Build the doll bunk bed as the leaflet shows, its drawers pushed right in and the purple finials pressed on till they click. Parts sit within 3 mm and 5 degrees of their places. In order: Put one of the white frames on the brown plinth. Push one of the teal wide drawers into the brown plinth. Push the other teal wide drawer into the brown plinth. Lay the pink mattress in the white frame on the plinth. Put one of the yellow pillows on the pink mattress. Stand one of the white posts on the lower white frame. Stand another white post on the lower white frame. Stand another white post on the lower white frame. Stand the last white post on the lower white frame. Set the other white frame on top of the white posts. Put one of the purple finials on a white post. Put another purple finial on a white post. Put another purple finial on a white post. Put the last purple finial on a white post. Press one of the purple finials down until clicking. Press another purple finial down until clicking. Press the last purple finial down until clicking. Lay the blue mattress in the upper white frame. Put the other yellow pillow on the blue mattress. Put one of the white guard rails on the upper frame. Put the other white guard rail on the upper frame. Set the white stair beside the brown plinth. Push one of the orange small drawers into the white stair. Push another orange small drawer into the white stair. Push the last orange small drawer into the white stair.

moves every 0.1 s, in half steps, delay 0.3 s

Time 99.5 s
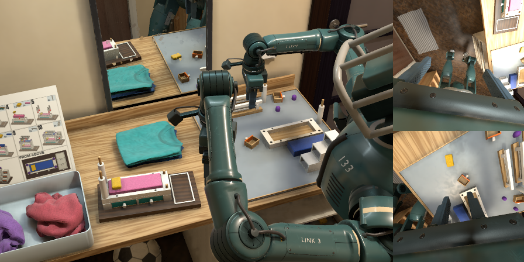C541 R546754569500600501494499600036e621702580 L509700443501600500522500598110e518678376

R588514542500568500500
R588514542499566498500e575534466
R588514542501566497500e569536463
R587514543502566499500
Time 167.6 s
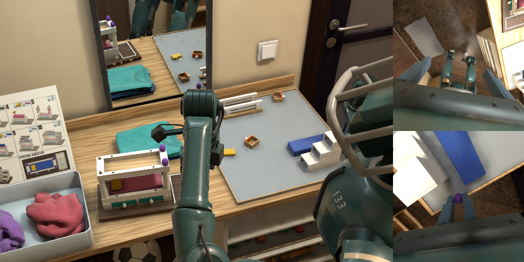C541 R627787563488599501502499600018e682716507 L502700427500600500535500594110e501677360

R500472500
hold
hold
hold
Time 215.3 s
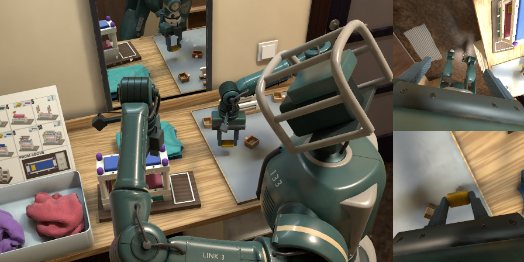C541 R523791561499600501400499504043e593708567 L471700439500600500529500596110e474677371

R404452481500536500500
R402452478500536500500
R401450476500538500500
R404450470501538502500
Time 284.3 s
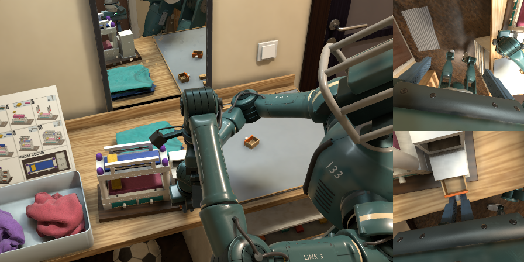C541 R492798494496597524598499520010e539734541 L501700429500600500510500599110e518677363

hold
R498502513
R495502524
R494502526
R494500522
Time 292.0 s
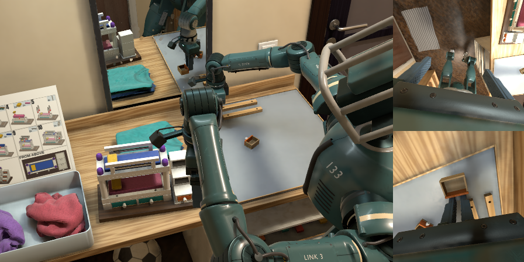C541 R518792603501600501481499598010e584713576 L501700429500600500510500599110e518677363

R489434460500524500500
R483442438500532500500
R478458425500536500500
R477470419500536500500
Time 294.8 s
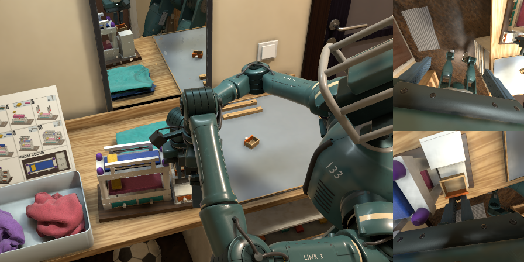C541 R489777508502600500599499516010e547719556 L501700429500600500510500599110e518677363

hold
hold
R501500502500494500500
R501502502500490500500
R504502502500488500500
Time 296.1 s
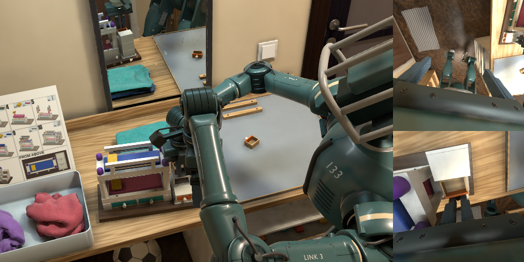C541 R489778512501600500597499525010e549719558 L501700429500600500510500599110e518677363

hold
R500500500
hold
R499500503
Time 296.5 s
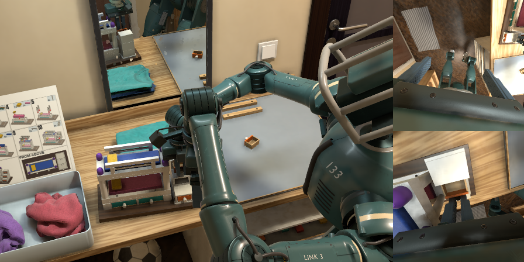C541 R488778513501600499599499516010e549719558 L501700429500600500510500599110e518677363

R498500513
R497502523
R496502525
R495502524
R495500519
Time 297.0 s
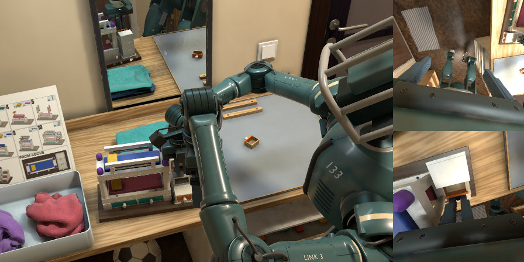C541 R487778515501600500599499516010e549719558 L501700429500600500510500599110e518677363

R497500515
hold
hold
hold
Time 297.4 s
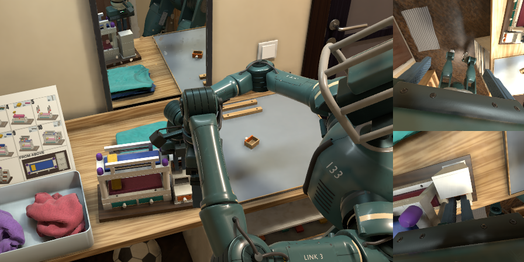C541 R486779520501600499599499516010e550719559 L501700429500600500510500599110e518677363

R500500500500500500518
hold
hold
hold
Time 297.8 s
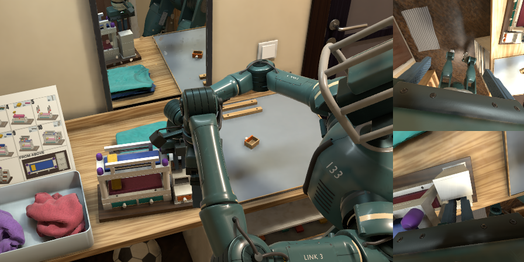C541 R486779521501600499599499516014e551719560 L501700429500600500510500599110e518677363

R501494495
R502480483
R509462488498496501500
R521444509493490500500
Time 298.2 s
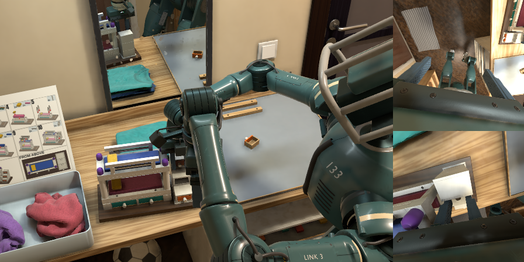C541 R486779521501600499599499516028e551719560 L501700429500600500510500599110e518677363

R538450538489486497500
R554472559486482496500
R569492571484480496500
R573502576483478494500
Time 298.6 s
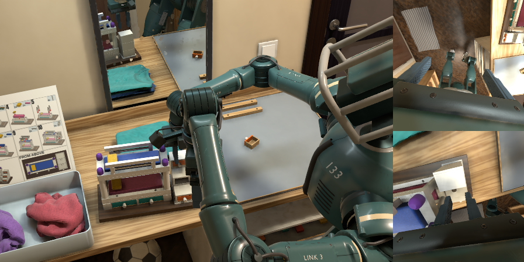C541 R491769522502600495598499522028e555715564 L501700429500600500510500599110e518677363

R574508577484478493500
R574512577484478493500
R574512577484478493500
R573510580483478491500
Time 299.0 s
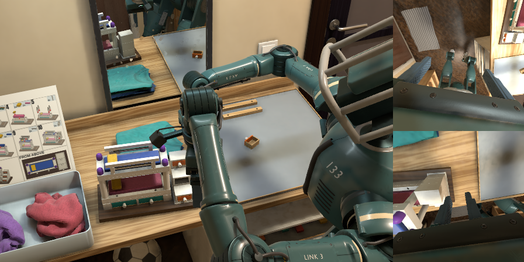C541 R506768538507598484593499537028e573713573 L501700429500600500510500599110e518677363

R573510580485478490500
R573512580485478490500
R572518577486478492500
R570524573488478491500
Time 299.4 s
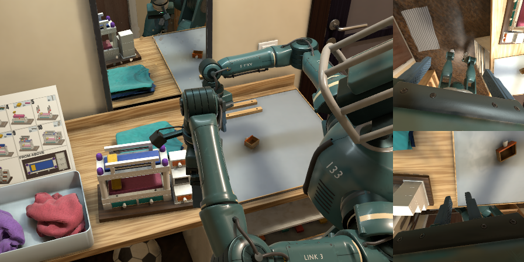C541 R522770555516595474586499552028e588709577 L501700429500600500510500599110e518677363

R564534567490480490500
R557546559490482490500
R545558546491484492500
R531568530493488492500
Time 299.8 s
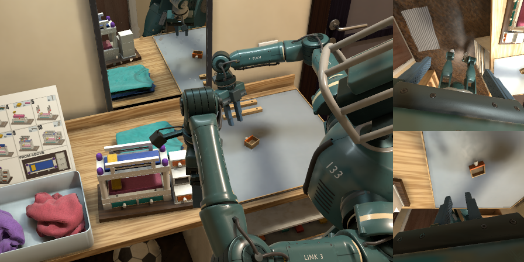C541 R537776570527591469577499564028e595708578 L501700429500600500510500599110e518677363

R516566516497492495500
R507554508499496498500
R501536502
R500516500
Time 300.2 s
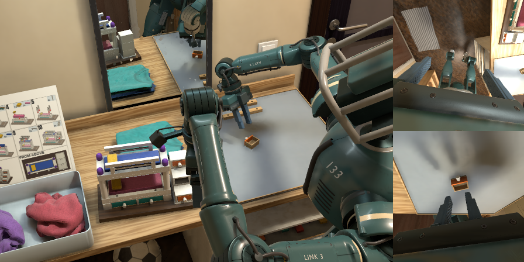C541 R545789578535587466570499571028e593711577 L501700429500600500510500599110e518677363

hold
hold
R500514500500498500500
R500528500
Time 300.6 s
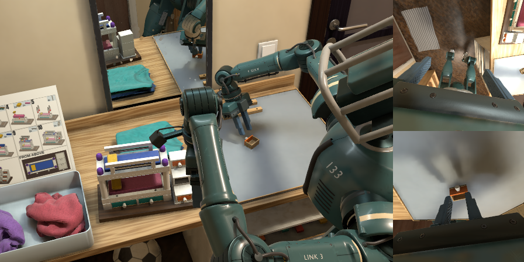C541 R545794578535587466570499572028e591713577 L501700429500600500510500599110e518677363

R500532500
R500528500
R500522500e492502498
R500518500
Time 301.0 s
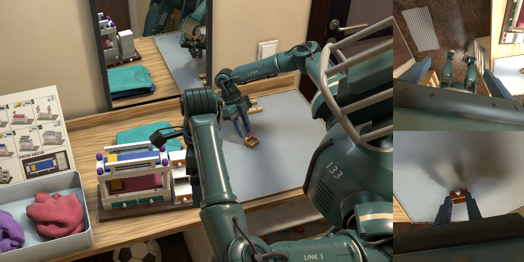C541 R545798578536587466569499572028e589715577 L501700429500600500510500599110e518677363

R497512499
hold
hold
hold
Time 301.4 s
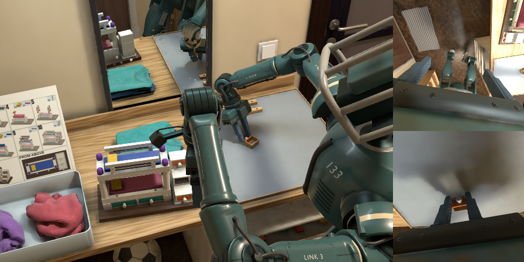C541 R545802578536587466569500572028e588716576 L501700429500600500510500599110e518677363

R500498500500500500472
hold
R500500500
hold
hold
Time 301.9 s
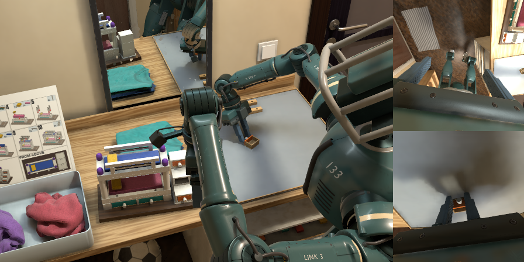C541 R545802578536587467569499572015e588716576 L501700429500600500510500599110e518677363

hold
R501490502
R501470502
R500456500
R499454498
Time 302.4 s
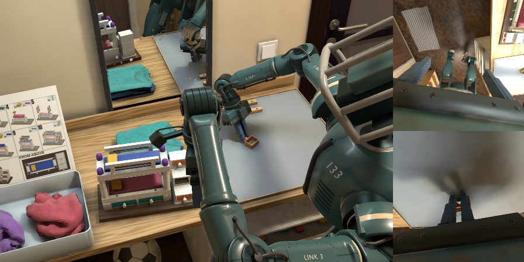C541 R545802578536587467569499572010e588716576 L501700429500600500510500599110e518677363

R499466498500500500500
R500484500
R500496500
hold
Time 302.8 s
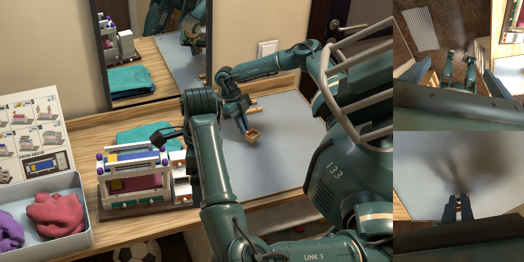C541 R545794578535587467569499572010e591713577 L501700429500600500510500599110e518677363

hold
hold
R496480484500484500500
R488462463500468500500
R481462442500452500500
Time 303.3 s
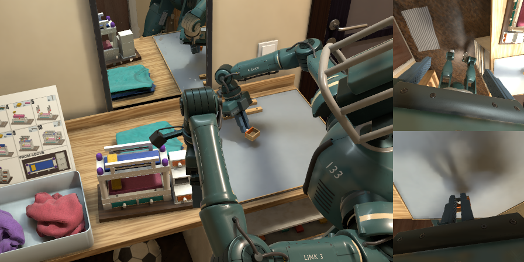C541 R545792578536587467569499572010e591712577 L501700429500600500510500599110e518677363

R478476425500442500500
R475484415500436500500
R472486415499436498500
R470486416499438498500
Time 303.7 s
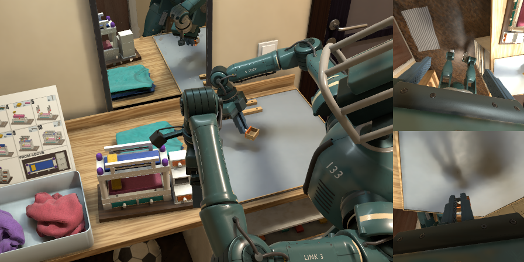C541 R542786566544588480542499591010e589712577 L501700429500600500510500600110e518677363

R470486416500438500500e440512484
R470484416500438500500
R467484418500436500500
R463486420497438499500e422510464
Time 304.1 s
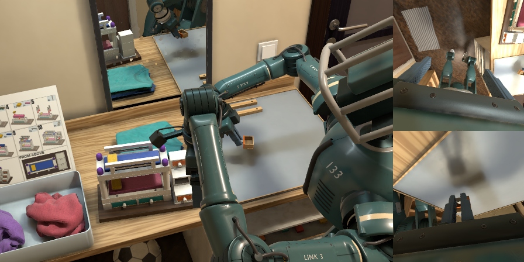C541 R536783548548588503496499600010e577716574 L501700429500600500510500600110e518677363

R457484421497438499500e414488459
R451482422500436500500e408470451
R447480427501438502500e411460445
R441480430498438501500e417448439
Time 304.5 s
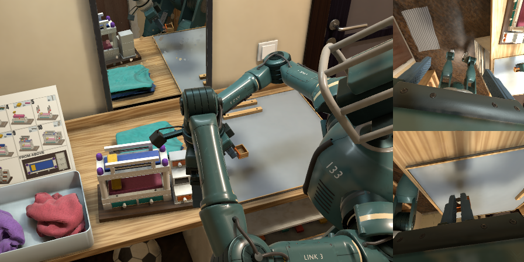C541 R528779531542587524451500587010e560717567 L501700429500600500510500599110e518677363

R434480434498438501500e421440430 Le500496500
R428480438500438500500e430446430
R424480440500438500500e442468432
R424490440498436501500e453486435
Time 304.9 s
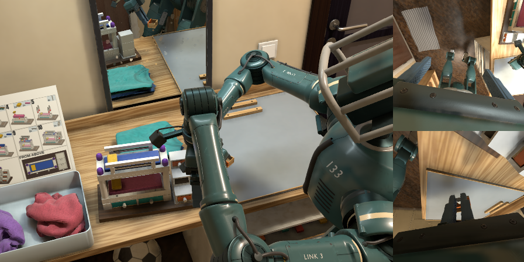C541 R517775518529588539420500560010e546709557 L501700429500600500510500599110e517676363

R427506441498436501500e461498440
R437532451500442500500e468512449
R452550461500450500500e480520461
R472560479498464501500
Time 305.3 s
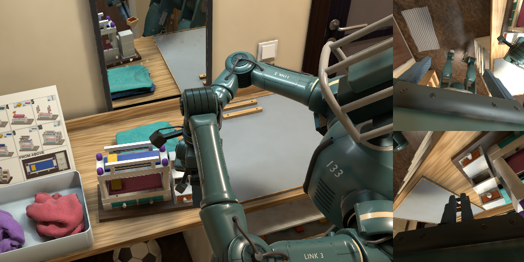C541 R499773504505588548401500511010e531702539 L501700429500600500510500600110e518676363

R485554495498478501500
R494540513498490501500
R494520522
R498508517
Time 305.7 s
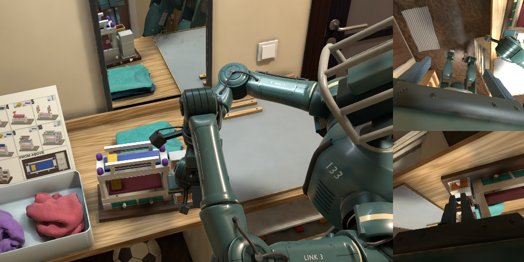C541 R491784499492588548401500483010e528706533 L501700429501600500510500599110e518676363

hold
hold
hold
R502500503501494502500
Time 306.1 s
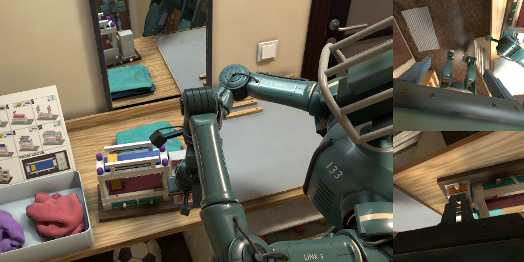C541 R491787502491588547402500482010e529708535 L501700429500600500510500599110e518676363

R503502505501488502500
R505502504502488499500
R503502505502490499500
R501500509500494500500
R500500512
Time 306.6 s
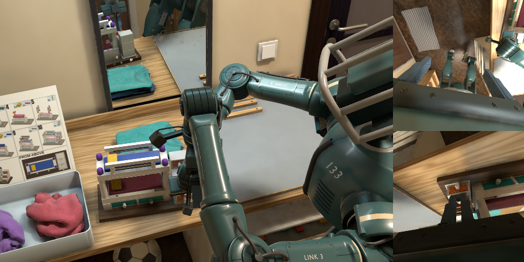C541 R491787502488588547403499476010e530707536 L501700429500600500510500599110e518676363

hold
R502500503500502500500
R498500504500510500500
R492500507500518500500
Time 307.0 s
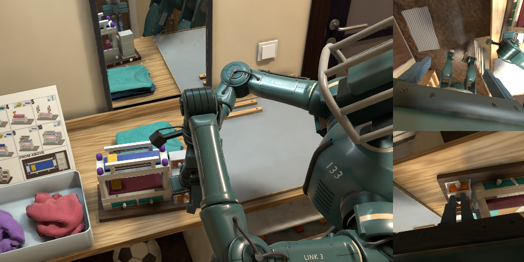C541 R491787504486587547404499473010e530707538 L501700429500600500510500599110e518676363

hold
R498500501500504500500
hold
hold
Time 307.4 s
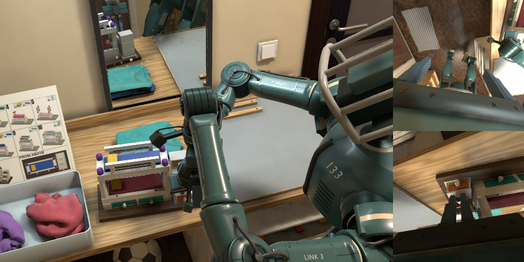C541 R490787505490587547402499481010e530707537 L501700429500600500510500599110e518676363

R498502513
R495502524
R495502528
R495502524
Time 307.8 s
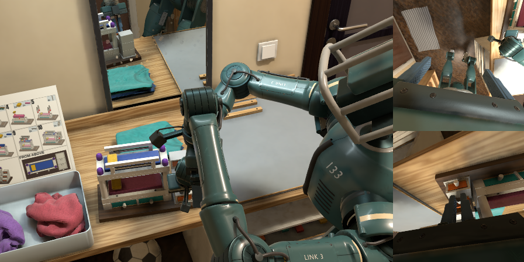C541 R490787506490587547402499481010e530707538 L501700429500600500510500599110e518676363

R495500519
R497500515
hold
R499500503
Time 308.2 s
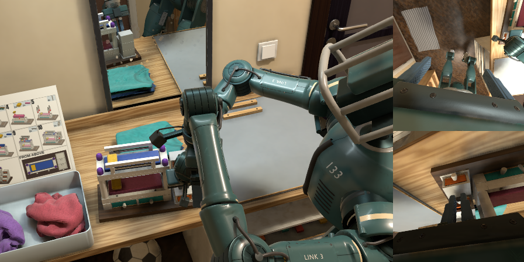C541 R489788511490588547402499481010e532707541 L501700429500600500510500599110e518676363

hold
hold
R500500500500502500520
hold
R502500499500500500500
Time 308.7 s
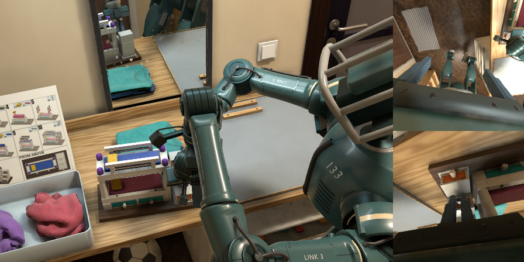C541 R489788512490587547402499481010e533707541 L501700429500600500510500599110e518676363

hold
R499498498
R501488490
R504476479
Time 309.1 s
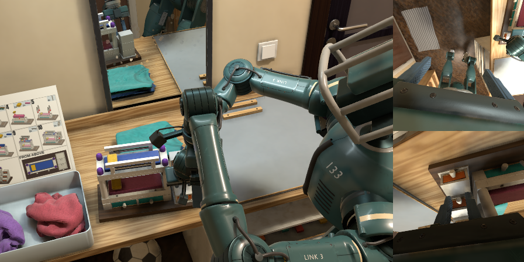C541 R489788512491588547402499482030e532707541 L501700429500600500510500599110e518676363

R504458475492500498500
R506444474482500497500
R508436470474500494500
R511434464469500495500
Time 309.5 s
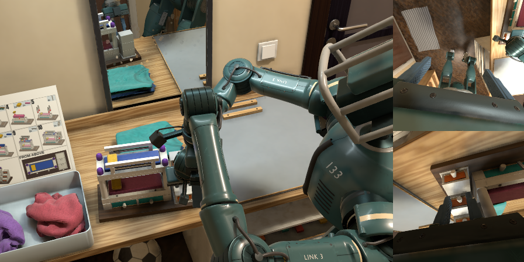C541 R490784509491588547402499482030e532705541 L501700429500600500510500599110e518676363

R513432458467500494500
R513434458467500494500
R511436459469500495500
R509440460469500495500
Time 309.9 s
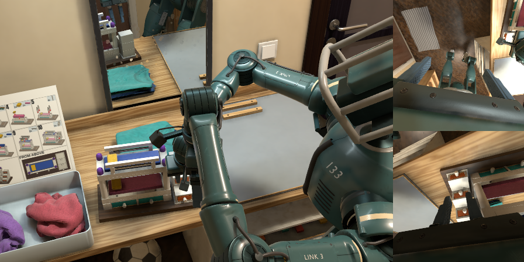C541 R492770502494596528402499482030e536699547 L501700429500600500510500599110e518676363

R507454468476500495500
R504468479484500496500e505488504
R502484487492500498500
hold
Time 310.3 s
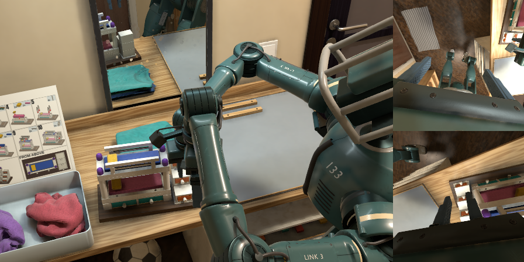C541 R494758494497600508402499482030e539697550 L501700429500600500510500599110e518677363

hold
R501500502
hold
hold
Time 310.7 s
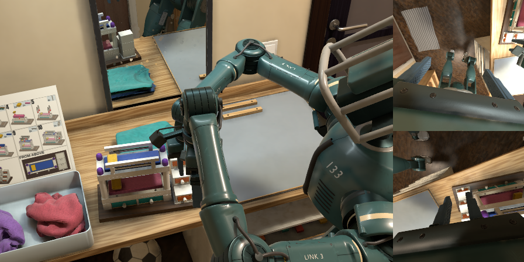C541 R494754490499600501402499482030e539695550 L501700429500600500510500599110e518676363

hold
hold
hold
hold
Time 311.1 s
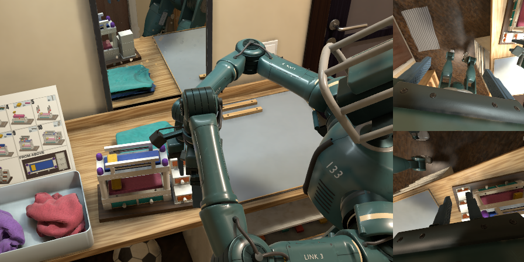C541 R495754491499600501402499482030e539695550 L501700429500600500510500599110e518676363

hold
hold
hold
hold
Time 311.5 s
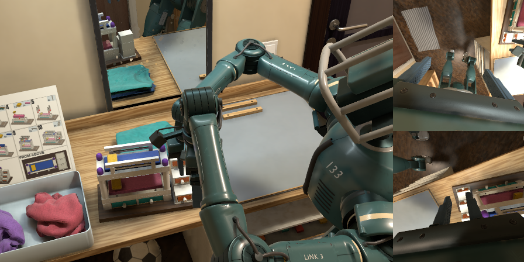C541 R495754491499600501402499482030e539695550 L501700429500600500510500599110e518676363

done
